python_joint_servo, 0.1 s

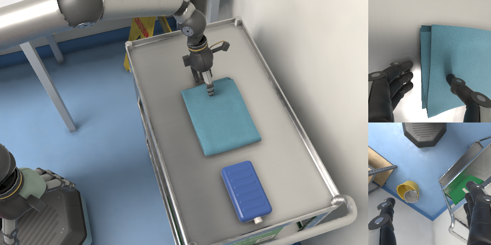R joints 139 3 -113 90 -71 49 85, 484 31 1114, 0 0 -100, 0 100 0, 126, tips 0 -75 145, 23 74 147, 0 74 147, -23 74 147. L joints 114 28 131 63 55 26 -51, 578 638 880, 26 -5 -96, 66 -72 22, 61, tips 0 40 145, 23 -38 146, 0 -38 146, -23 -38 146. Torso joints 670. Camera 844 -19 1812, -24 45 -86, 89 46 -1
right.servo_j([2.419, 0.045, -1.970, 1.563, -1.231, 0.848, 1.490])
right.gripper.move(0.126)
right.move_thumb(0.000, -0.075, 0.145)
right.move_index(0.023, 0.074, 0.147)
right.move_middle(0.000, 0.074, 0.147)
right.move_ring(-0.023, 0.074, 0.147)
left.servo_j([1.981, 0.485, 2.279, 1.095, 0.961, 0.448, -0.896])
left.gripper.move(0.061)
left.move_thumb(0.000, 0.040, 0.145)
left.move_index(0.023, -0.038, 0.146)
left.move_middle(0.000, -0.038, 0.146)
left.move_ring(-0.023, -0.038, 0.146)
torso.move(0.670)

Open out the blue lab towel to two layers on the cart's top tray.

right.servo_j([2.418, 0.044, -1.971, 1.560, -1.231, 0.849, 1.489])
left.servo_j([1.974, 0.485, 2.282, 1.095, 0.959, 0.443, -0.897])
left.move_index(0.023, -0.039, 0.146)
left.move_middle(0.000, -0.039, 0.146)
left.move_ring(-0.023, -0.039, 0.146)
